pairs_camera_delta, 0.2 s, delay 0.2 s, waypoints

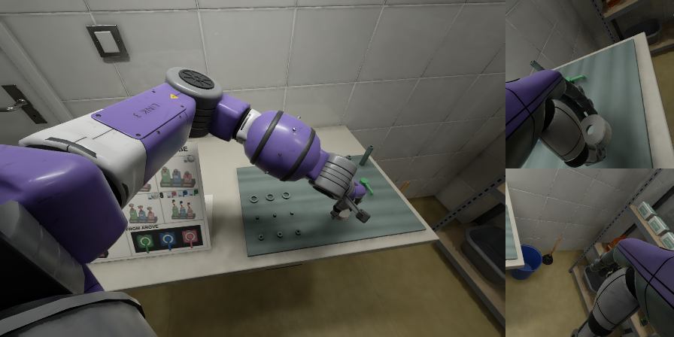R 542 124 89, 0 70 72, 60 -57 56, 96, tips 15 -12 123, 21 106 124, 4 106 125, -13 107 122. L 245 116 548, 0 70 72, -82 41 -39, 36, tips 15 -21 124, 24 -72 125, 7 -71 125, -10 -42 57. Base. Head 37 46. Camera 559, 0 -70 -72

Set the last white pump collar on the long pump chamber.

R: position x=+0 y=+0 z=+0 rotation rx=-0.1 ry=+0.0 rz=+0.0 | L: position x=+0 y=-52 z=-53 rotation rx=+0.0 ry=+0.2 rz=+0.2 grip=-14 thumb thumb_x=+1 thumb_y=-14 thumb_z=-3 index index_x=-1 index_y=+8 index_z=-1 middle middle_x=+0 middle_y=+6 middle_z=-1 ring ring_x=-1 ring_y=-1 ring_z=-1 | base forward=+0 left=+0 turn_left=+0.0
